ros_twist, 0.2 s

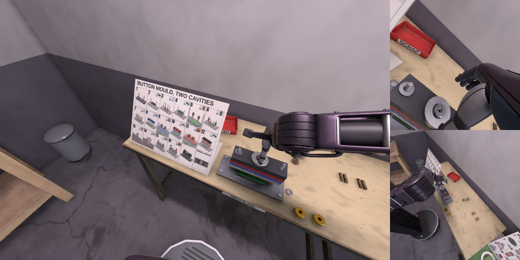R 460 -47 191, 0 1 -100, 100 -1 0, 81, tips 13 -11 103, 18 89 104, 3 89 105, -10 89 102, -23 87 86. Base. Camera 124 32 558, 63 30 -72, 43 -90 0

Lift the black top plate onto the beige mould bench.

twist: {linear: {x: 0.001, y: -0.008, z: -0.066}, angular: {x: 0.00, y: 0.00, z: 0.00}}
gripper: {position: 0.077}
thumb: {thumb_x: 0.000, thumb_y: 0.020, thumb_z: 0.005}
index: {index_x: 0.000, index_y: -0.024, index_z: 0.005}
middle: {middle_x: -0.001, middle_y: -0.019, middle_z: 0.001}
ring: {ring_x: 0.000, ring_y: -0.016, ring_z: 0.002}
little: {little_x: -0.001, little_y: -0.013, little_z: 0.007}
cmd_vel: {linear: {x: 0.000, y: 0.000}, angular: {z: 0.00}}
